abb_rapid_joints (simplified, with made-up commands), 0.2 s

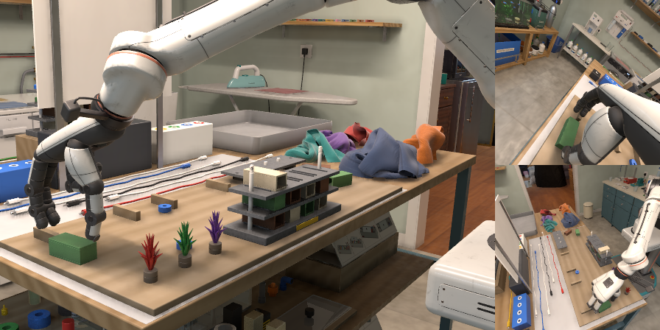R joints -40 40 77 -46 42 48, 685 447 923, 0 0 -100, 100 9 0, 83, tips 22 14 177, 34 118 178, 9 119 178, -14 57 94, -30 56 85. Torso joints 499. Base. Camera -74 975 1233, 59 -78 -23, -79 -61 3
MoveAbsJ [-39.9,39.9,77.0,-46.1,42.2,47.5], v10, fine, tool0;
g_MoveTo 83.4;
Set_thumb [21.5,14.0,176.6];
Set_index [33.8,118.4,178.0];
Set_middle [9.2,118.9,177.9];
Set_ring [-14.0,57.3,93.9];
Set_little [-30.5,55.6,84.7];
Set_torso [498.7];
Set_base [0.0,0.0,0.0];

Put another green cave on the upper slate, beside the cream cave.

MoveAbsJ [-39.8,39.8,77.3,-46.2,42.0,47.8], v10, fine, tool0;
g_MoveTo 83.7;
Set_thumb [21.2,13.3,176.6];
Set_index [33.8,117.7,178.0];
Set_middle [9.2,119.3,177.9];
Set_ring [-14.1,57.2,94.2];
Set_little [-29.8,55.5,84.5];
